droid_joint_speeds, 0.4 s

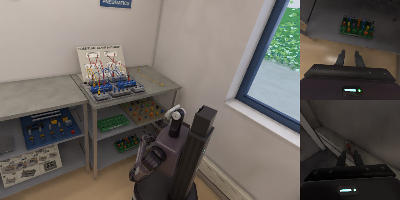R joints 4 46 -7 72 25 -50 -122, 517 -698 314, 37 -82 -44, -91 -41 0, 26. L joints 21 -5 -58 106 -56 -102 99, 378 -144 381, 56 -14 -82, -25 -97 -1, 30. Torso joints 192. Base. Camera -276 970 1612, 43 -75 -51, -82 -56 14

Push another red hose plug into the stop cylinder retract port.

[0.02, 0.01, 0.04, -0.07, -0.07, 0.05, 0.02, 0.77, 0.00, 0.00, 0.00, 0.00, 0.00, 0.00, 0.00, 0.73, 0.000, 0.000, 0.000, 0.000]
